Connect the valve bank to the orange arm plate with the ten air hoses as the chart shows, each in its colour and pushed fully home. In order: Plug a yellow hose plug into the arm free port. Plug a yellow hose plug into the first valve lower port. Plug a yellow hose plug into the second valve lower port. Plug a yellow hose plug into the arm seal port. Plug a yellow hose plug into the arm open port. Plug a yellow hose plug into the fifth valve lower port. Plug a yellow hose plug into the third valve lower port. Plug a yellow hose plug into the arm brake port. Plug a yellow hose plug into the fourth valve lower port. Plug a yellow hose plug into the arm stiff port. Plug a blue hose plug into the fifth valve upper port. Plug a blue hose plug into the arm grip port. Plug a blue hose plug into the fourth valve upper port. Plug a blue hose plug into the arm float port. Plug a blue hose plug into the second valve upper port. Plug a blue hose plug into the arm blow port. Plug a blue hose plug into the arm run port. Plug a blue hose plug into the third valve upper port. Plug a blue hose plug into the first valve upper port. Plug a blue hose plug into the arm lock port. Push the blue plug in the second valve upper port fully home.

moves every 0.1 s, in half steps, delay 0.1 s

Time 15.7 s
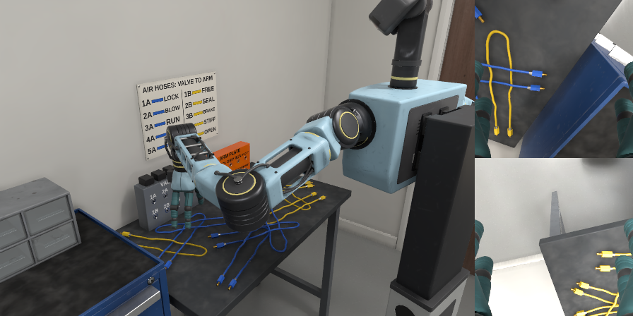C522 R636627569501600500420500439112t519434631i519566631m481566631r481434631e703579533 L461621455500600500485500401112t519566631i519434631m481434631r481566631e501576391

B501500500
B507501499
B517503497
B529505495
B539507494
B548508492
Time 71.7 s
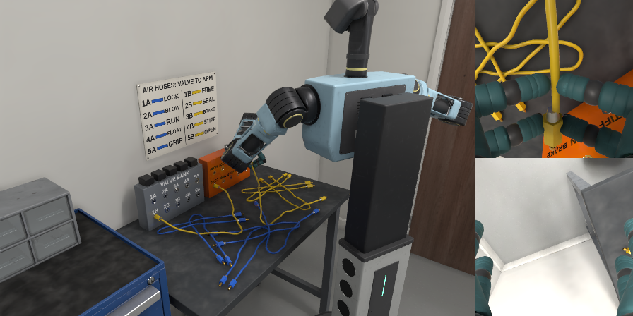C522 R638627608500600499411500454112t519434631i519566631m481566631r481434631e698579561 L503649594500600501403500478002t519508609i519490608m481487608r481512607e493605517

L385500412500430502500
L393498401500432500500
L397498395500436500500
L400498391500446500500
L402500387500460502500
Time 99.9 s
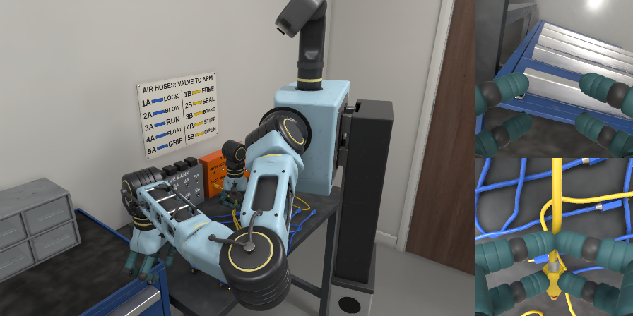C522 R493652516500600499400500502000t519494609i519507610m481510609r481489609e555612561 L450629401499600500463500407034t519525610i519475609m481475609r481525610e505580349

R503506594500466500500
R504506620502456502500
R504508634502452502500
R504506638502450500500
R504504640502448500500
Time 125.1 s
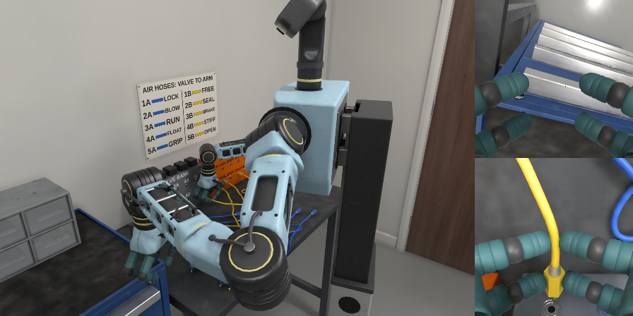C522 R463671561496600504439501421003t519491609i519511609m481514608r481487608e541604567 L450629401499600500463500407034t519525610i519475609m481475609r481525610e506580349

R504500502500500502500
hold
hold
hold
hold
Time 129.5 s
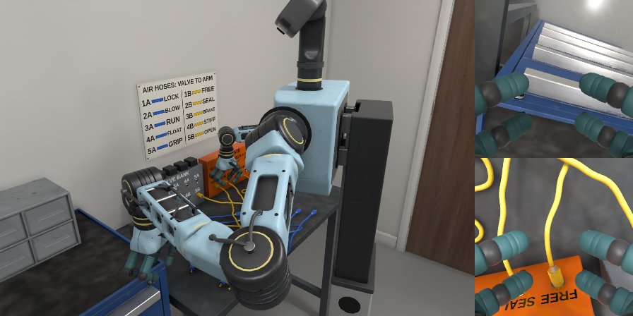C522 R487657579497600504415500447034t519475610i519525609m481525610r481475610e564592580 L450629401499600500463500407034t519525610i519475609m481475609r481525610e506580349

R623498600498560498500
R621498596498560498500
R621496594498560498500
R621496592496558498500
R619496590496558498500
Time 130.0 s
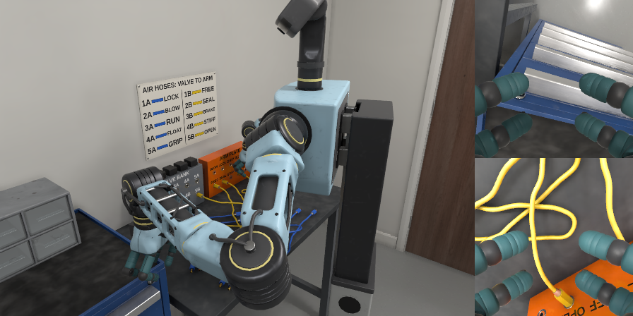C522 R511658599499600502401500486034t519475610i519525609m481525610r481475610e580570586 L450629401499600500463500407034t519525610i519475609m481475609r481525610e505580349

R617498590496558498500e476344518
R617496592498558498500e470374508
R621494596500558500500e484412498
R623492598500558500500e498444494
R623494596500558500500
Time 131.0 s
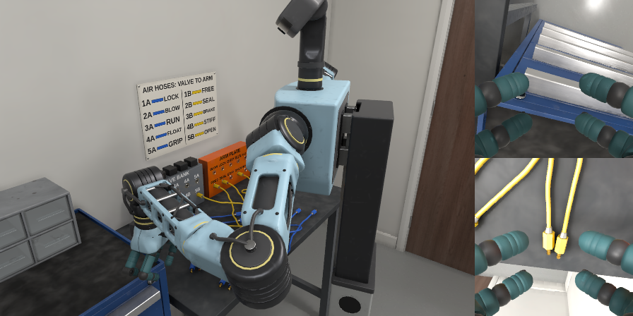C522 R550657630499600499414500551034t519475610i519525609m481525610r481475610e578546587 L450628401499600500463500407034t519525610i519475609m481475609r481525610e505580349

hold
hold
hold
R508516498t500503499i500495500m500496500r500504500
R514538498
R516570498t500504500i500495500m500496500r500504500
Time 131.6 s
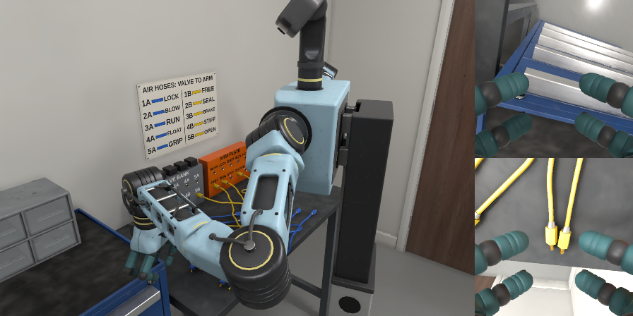C522 R551658631500600499414500551031t519476610i519523609m481523610r481477610e579548588 L450629401499600500463500407034t519525610i519475609m481475609r481525610e505579349

R512592500t500502499i500498499m500498499r500502499
R508598498t500506497i500492495m500491495r500509495
R506590496t500503499i500496498m500496498r500504498
R504568496t500506497i500491495m500491495r500510495
R502548494t500501500i500499500m500499500r500501500
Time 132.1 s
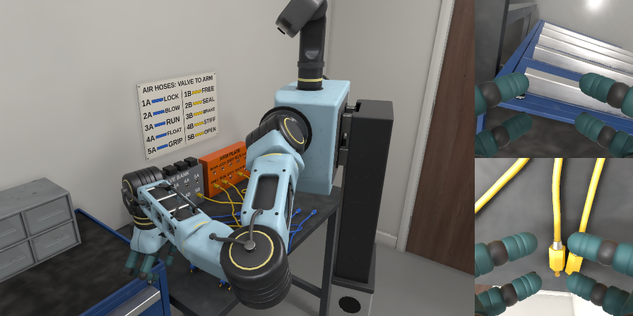C522 R553675631500600498414501551017t519482608i519516606m481516607r481484607e581566586 L450628401499600500463500407034t519525610i519475609m481475609r481525610e505580349

R500526496t500499502i500503503m500503503r500497503
hold
hold
hold
hold
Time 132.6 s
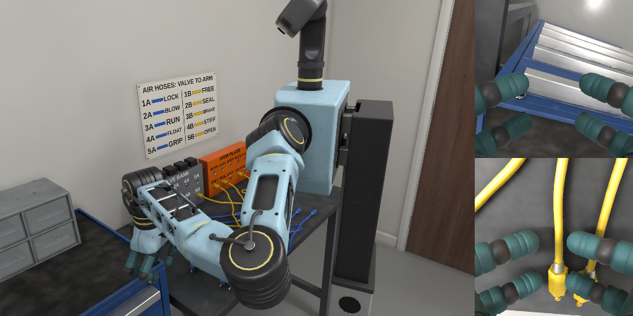C522 R553680630500600499414500551019t519482609i519517609m481517608r481482609e581570586 L450629401499600500463500407034t519525610i519475609m481475609r481525610e505579349

Rm500502502
Rt500491502i500510502m500513504r500491502
R502502500t500490503i500511503m500517505r500490503
R502502500498502500500i500509503m500517505
R500504502
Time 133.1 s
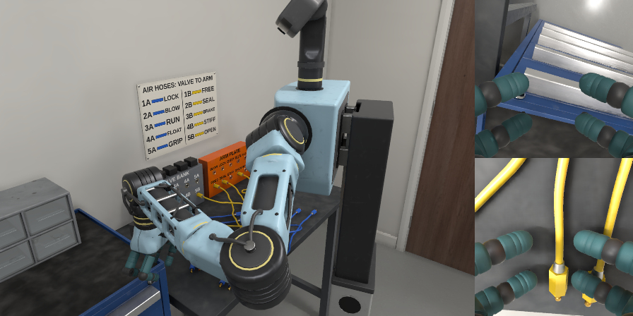C522 R553680630500600499414500551035t519474612i519525611m481528612r481475611e581570586 L450629401499600500463500407034t519525610i519475609m481475609r481525610e505579349

R494504506
R490506510500500500500m500503499
R490506508m500502499
R498506504
R506504498m500503500
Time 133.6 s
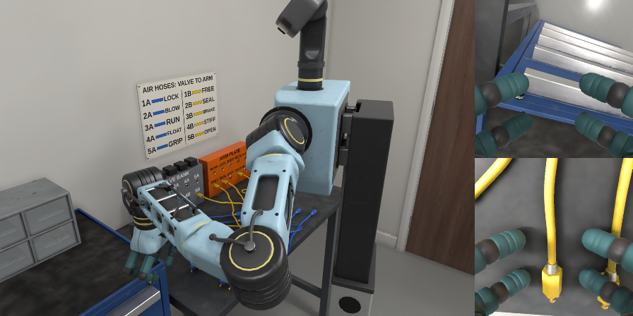C522 R552681632499600499415500552040t519472612i519528612m481528612r481472612e580573585 L450629401499600500463500407034t519525610i519475609m481475609r481525610e505579349

hold
Rm500504501
hold
hold
hold
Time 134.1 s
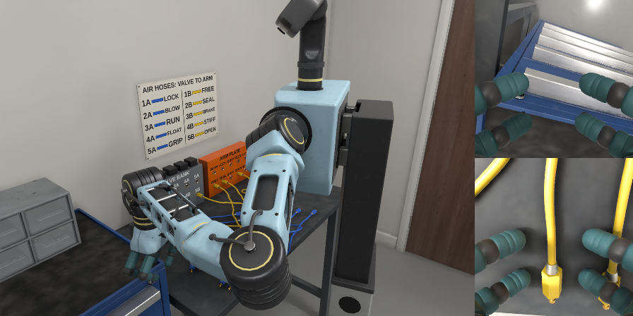C522 R552681632499600499414500552040t519472612i519528612m481528612r481472612e581573585 L450629401499600500463500407034t519525610i519475609m481475609r481525610e505579349

Rt500508497i500492497m500493497r500508497
Rt500505498i500491497m500492497
Rt500510494i500484491m500483491r500516491
Rt500514489i500479484m500478484r500521484
R502502498t500512492i500485489m500484489r500516489
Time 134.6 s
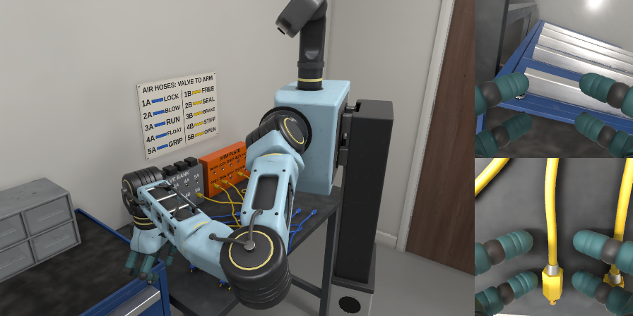C522 R552681632500600499414500552019t519481608i519516607m481517607r481484607e581573585 L450629401499600500463499407034t519525610i519475609m481475609r481525610e505580349

R502506498502502500500t500497502i500507505m500507505r500492505
R502508498m500511507r500489507
Rm500512508r500488507
R502504498500502500500r500494503
Rt500499501m500504502
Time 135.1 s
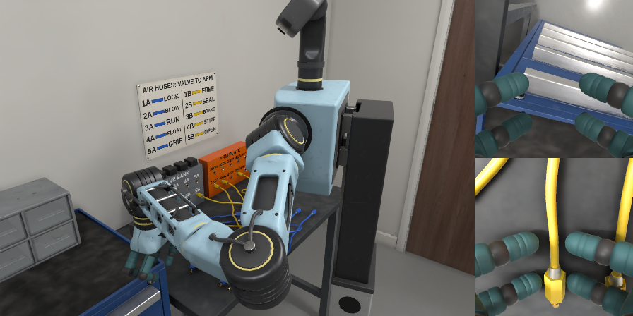C522 R552682632500600500415500553020t519481608i519518608m481519609r481481608e580574585 L450629401499600500463500407034t519525610i519475609m481475609r481525610e505579349

Ri500502501
Ri500502501m500502502r500498502
Rt500504500i500496500m500497501r500503501
Rm500496501r500504501
Rt500505500i500495500m500495500r500505500
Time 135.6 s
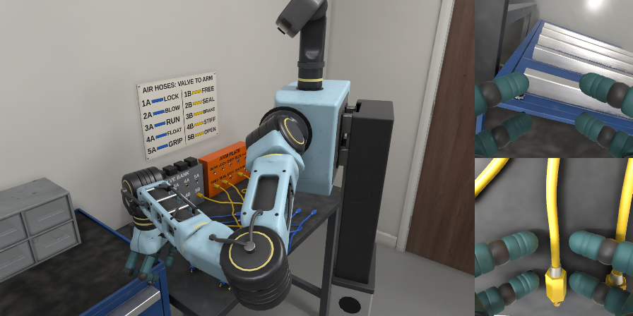C522 R553682632500600500415500553015t519484608i519516609m481518609r481483609e580573585 L450629401499600500463500407034t519525610i519475609m481475609r481525610e505579349

Rt500504500i500495500m500495500r500505500
Rt500504501i500496501m500495501r500505501
Rt500504501i500496501m500501501r500499501
Rt500504500i500496500
Rt500505500i500495500
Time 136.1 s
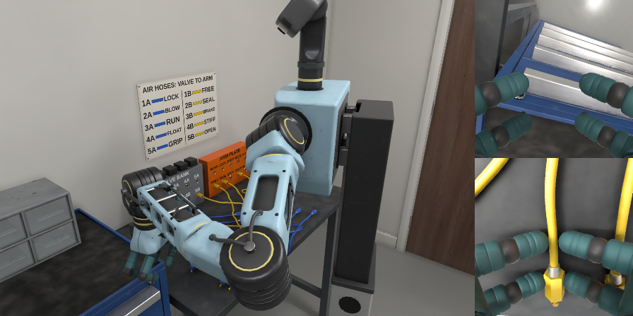C522 R553682632500600500415500553004t519490609i519510609m481516609r481485609e580574585 L450629401499600500463500407034t519525610i519475609m481475609r481525610e505579349

Rt500505500i500495500r500499500
Rt500501500i500499500m500500501
Rt500504497i500493495m500492496r500508496
Rt500509493i500486489m500485490r500515490
Rt500512490i500482484m500482485r500518486
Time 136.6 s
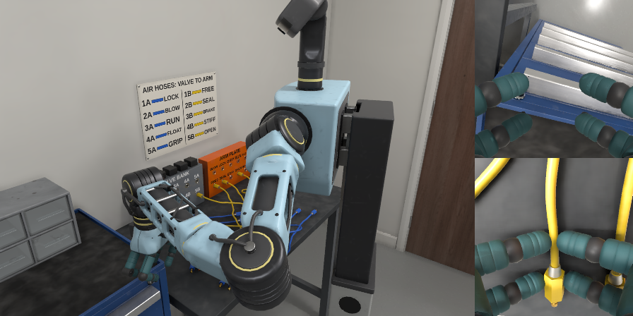C522 R553682632500600499415500553002t519491609i519509609m481514608r481488607e580574585 L450629401499600500463500407034t519525610i519475609m481475609r481525610e505579349

R502498498m500483486
R502488498i500483485r500514489
R502472498
R500456500
R502440498
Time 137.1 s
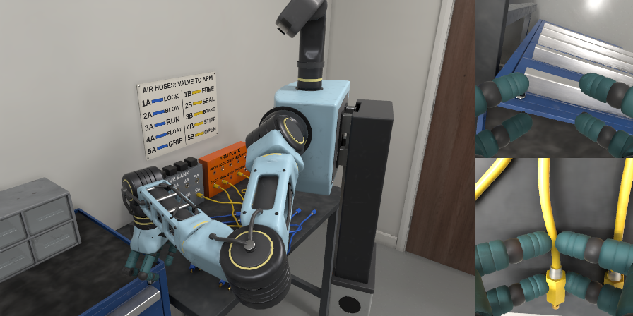C522 R553678632500600499415500553001t519491608i519509608m481514608r481489606e581569586 L450628401499600500463499407034t519525610i519475609m481475609r481525610e505579349

R502432498
R502438498
R500452498
R500470500
hold
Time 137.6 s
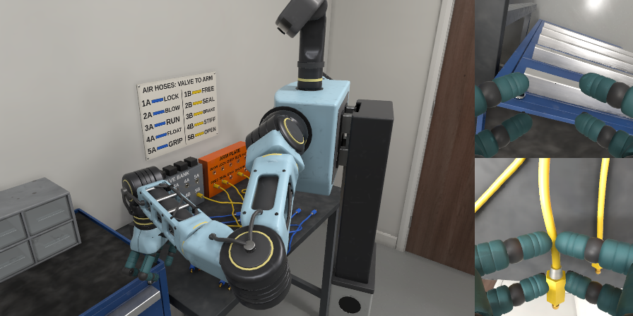C522 R553668632500600500415500553001t519491608i519509608m481514608r481489606e580557588 L450629401499600500463499407034t519525610i519475609m481475609r481525610e505579349

hold
R502498498
hold
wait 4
Re508506498 Le500500500
hold
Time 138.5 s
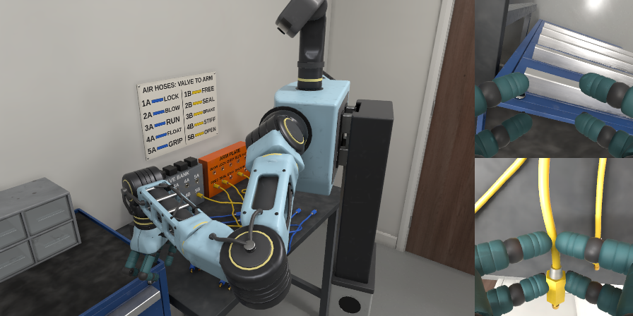C522 R553668632500600499415500553001t519491608i519509608m481514608r481489606e580557587 L450629401499600500463500407034t519525610i519475609m481475609r481525610e505579349

hold
hold
R500496498e508506498 Le500500500
R494484494500494500500
R484466488500488500500
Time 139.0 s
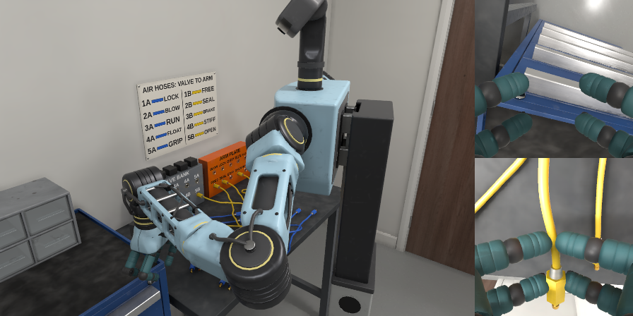C522 R553667632500600499415500553001t519491608i519509608m481514608r481489606e582557587 L450629401499600500463500407034t519525610i519475609m481475609r481525610e505580349

R472436478500478500500
R458410467500470500500
R443390457500462500500
R433382447498456500500
R425382439498452500500
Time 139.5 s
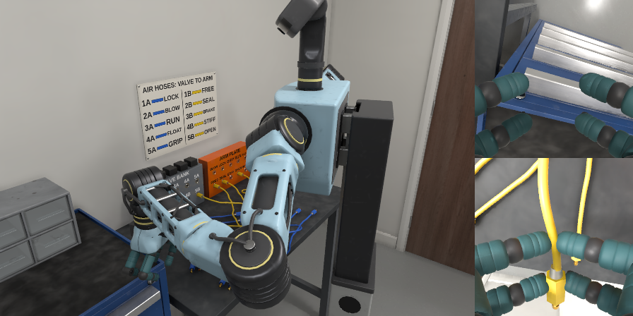C522 R545653626500600500407500537001t519491608i519509608m481514608r481489606e586547585 L450629401499600500463499407034t519525610i519475609m481475609r481525610e505579349

R419390433498450500500
R413396425498448500500
R409402421498448500500
R409408415498446500500
R407418411500446500500
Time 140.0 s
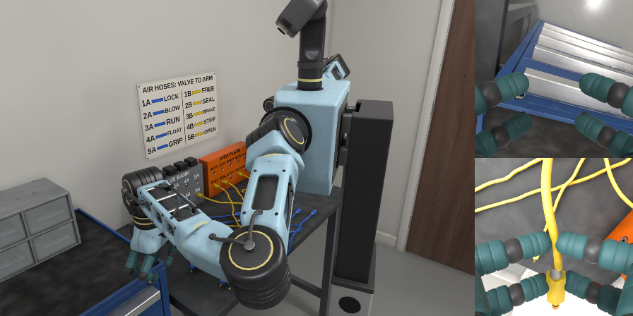C522 R527630611500600499400500500001t519491609i519508608m481514608r481489606e589540582 L450629401499600500463499407034t519525610i519475609m481475609r481525610e505579349

R403434409500446500500
R397450407498446500500i500484486
R395466403498446500500
R397478401498444500500
R397486397500446500500i500483485
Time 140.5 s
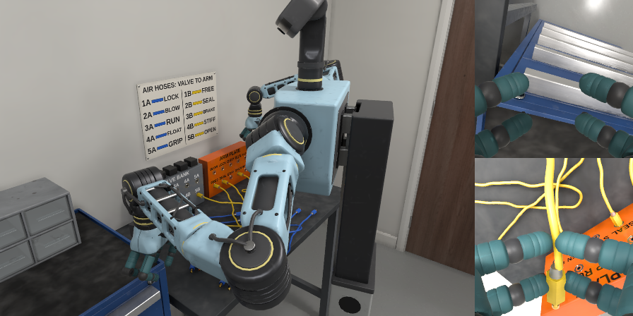C522 R509621594501600499406501467001t519492609i519509608m481514608r481489606e582551587 L450629401499600500463499407034t519525610i519475609m481475609r481525610e505579349

R397492397500448502500
R397504397500452502500e394612507
R397516397500458502500e382606494
R399530395500462500500e378594484
R401538395500466500500
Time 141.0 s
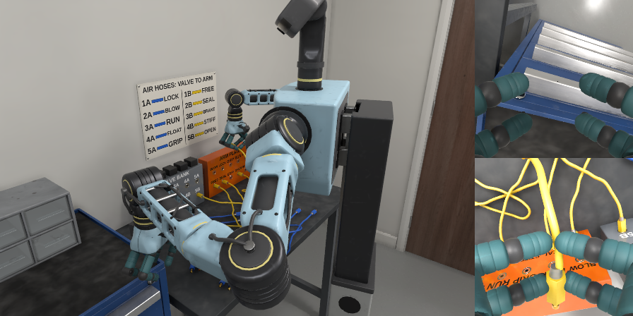C522 R488621574501600500422501437001t519492608i519508608m481514608r481489606e561573588 L450629401499600500463499407034t519525610i519475609m481475609r481525610e505579349

R405546395500470502500
R407550395500472502500
R411560401500476502500
R417572409500482502500
R423590417
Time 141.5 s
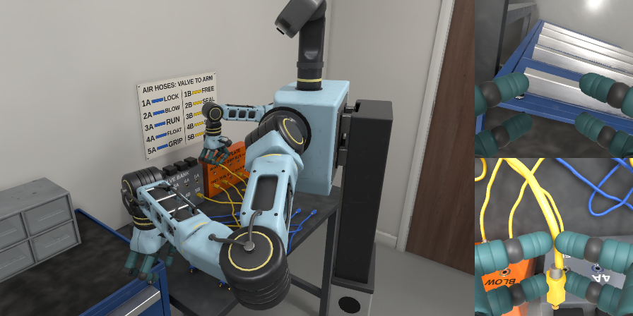C522 R469631554502600500436501423000t519492608i519508608m481514608r481489606e538587579 L450629401499600500463499407034t519525610i519475609m481475609r481525610e506580349

R429602425500494502500
R437608431
R441610439
R447612455
R452610475
